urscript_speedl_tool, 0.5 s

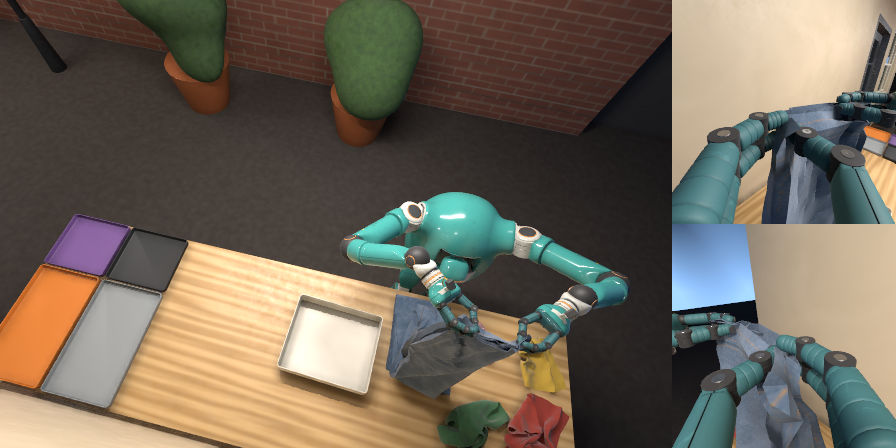R 409 963 226, 53 0 -85, -85 1 -53, 0, tips 0 -9 146, 12 1 146, -12 7 147. L 541 961 193, -85 -1 -53, -53 0 85, 0, tips 0 7 146, 12 -4 146, -12 -8 147. Base. Camera 2483, 5 87 48, 100 -5 0

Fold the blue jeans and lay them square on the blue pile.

speedl(in_tool([-0.064, -0.069, -0.076, 0.00, 0.06, -0.06]), a=5) # right
rq_move(255) # right
set_thumb([0.000, 0.000, 0.000]) # right
set_index([0.000, 0.000, 0.000]) # right
set_middle([0.000, 0.000, 0.000]) # right
speedl(in_tool([-0.059, 0.084, -0.072, 0.01, 0.05, 0.06]), a=5) # left
rq_move(255) # left
set_thumb([0.000, 0.000, 0.000]) # left
set_index([0.000, 0.000, 0.000]) # left
set_middle([0.000, 0.000, 0.000]) # left
set_base([0.000, 0.000, 0.000])
